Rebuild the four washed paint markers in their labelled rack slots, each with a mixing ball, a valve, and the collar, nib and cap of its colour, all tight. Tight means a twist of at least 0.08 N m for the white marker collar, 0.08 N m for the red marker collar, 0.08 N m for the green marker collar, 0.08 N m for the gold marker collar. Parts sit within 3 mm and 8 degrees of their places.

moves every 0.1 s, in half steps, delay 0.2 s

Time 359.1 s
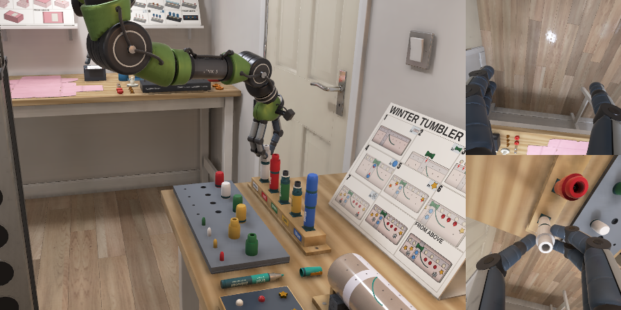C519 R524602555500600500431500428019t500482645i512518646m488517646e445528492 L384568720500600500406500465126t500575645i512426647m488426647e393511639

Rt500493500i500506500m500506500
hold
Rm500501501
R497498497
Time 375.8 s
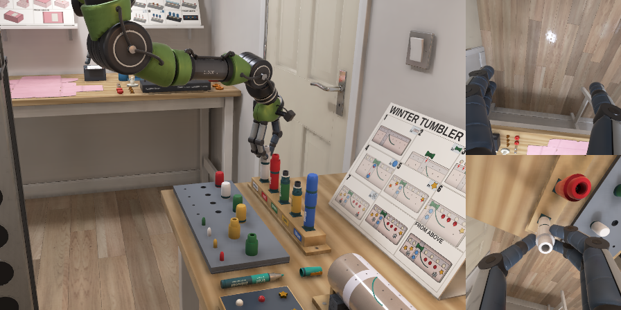C519 R524603555500600501432500427015t500484645i512517646m488516646e445528492 L384568720500600500406500465126t500575645i512426647m488426647e393511639

Rt500509497i500493498m500492498
Rt500503499i500497499m500497499
Rt500499500i500501500m500501500
Rt500498500i500502500m500502500
Rt500497500i500504500m500503500
Rt500496500i500504500m500504500
R499498497t500490500i500509500m500509500
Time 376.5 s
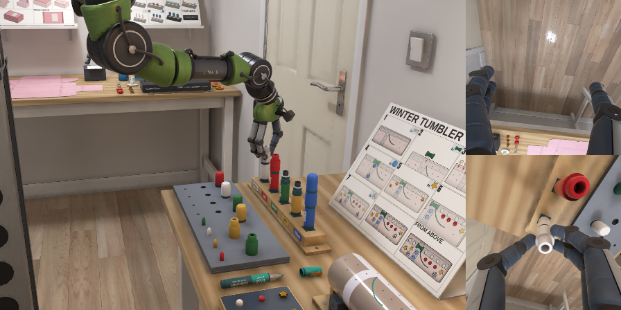C519 R524603555499600500431500427019t500481646i512518647m488518647e445528492 L384568720500600500406500465126t500575645i512426647m488426647e393511639

Ri500507500
Rt500494500
hold
hold
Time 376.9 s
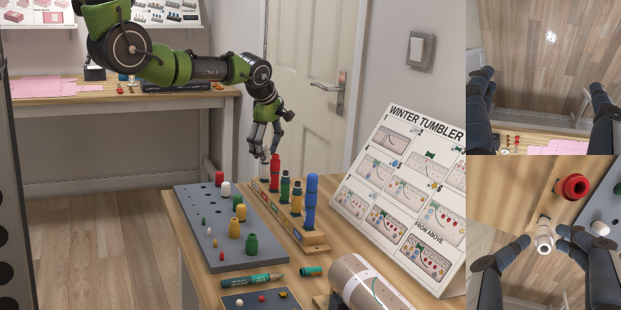C519 R524603555499600500431500427036t500473646i512526647m488525647e445528492 L384568720500600500406500465126t500575645i512426647m488426647e393511639

R497498497
R495498496500498500500
R495498496500484500500
R497498497501466498500
R499500497500440500500
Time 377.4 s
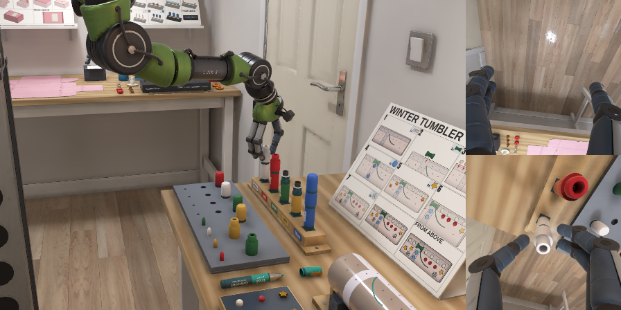C519 R524603555499600500432500427038t500472646i512527647m488527647e444528491 L384568720500600500406500465126t500575645i512426647m488426647e393511639

R499500497500420500500
R501498498500408500500
R503498499503402499500
R501498498502400501500
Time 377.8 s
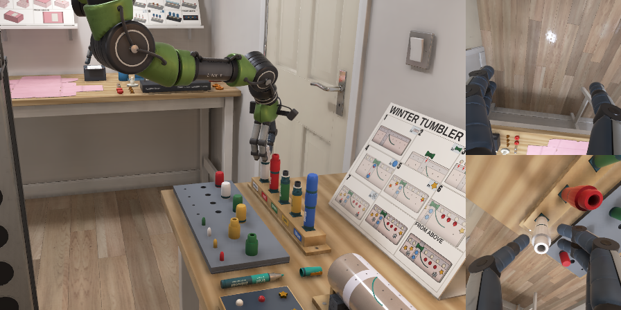C519 R523603554499600499463499407038t500472646i512527647m488527647e446528492 L384568720500600500406500465126t500575645i512426647m488426647e393511639

R501498498502400501500
R501496498502402501500
R501498498502402501500
R501498498500402500500
